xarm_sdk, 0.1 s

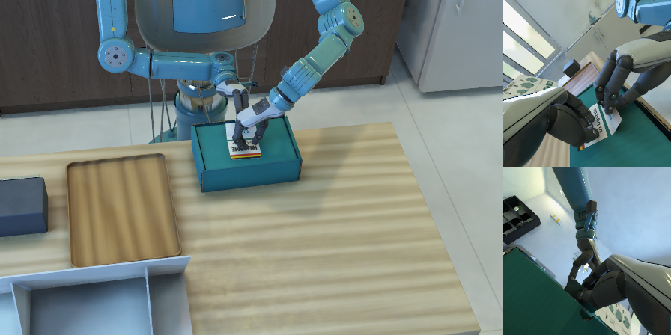R 461 20 894, 87 -2 -50, 50 -1 87, 0, tips 16 42 124, 20 53 125, 5 53 125. L 516 23 892, 0 -5 -100, -12 99 -5, 12, tips 16 -33 124, 21 -60 125, 4 -60 125. Base. Camera 1799 -344 2222, -66 19 -73, 23 97 5
right.set_servo_cartesian([461.2, 19.8, 893.9, 120.0, 0.2, 88.5])
right.set_gripper_position(0)
right.move_thumb(15.7, 41.8, 124.2)
right.move_index(20.2, 52.8, 124.9)
right.move_middle(4.6, 52.7, 125.3)
left.set_servo_cartesian([515.8, 23.5, 891.8, -177.0, -0.1, -173.3])
left.set_gripper_position(106)
left.move_thumb(15.6, -33.4, 124.3)
left.move_index(21.1, -60.4, 125.2)
left.move_middle(4.0, -60.3, 124.9)
base.move(0.0, 0.0, 0.0)

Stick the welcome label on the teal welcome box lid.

right.set_servo_cartesian([460.6, 20.0, 895.3, 119.9, 0.1, 88.6])
right.move_thumb(17.3, 52.4, 121.0)
right.move_index(20.1, 46.0, 122.2)
right.move_middle(4.7, 48.7, 123.2)
left.set_servo_cartesian([515.0, 24.1, 896.8, -177.0, -0.2, -173.2])
left.set_gripper_position(108)
left.move_thumb(14.9, -33.0, 124.5)
left.move_index(21.1, -60.6, 125.2)
base.move(0.1, 0.0, 0.0)
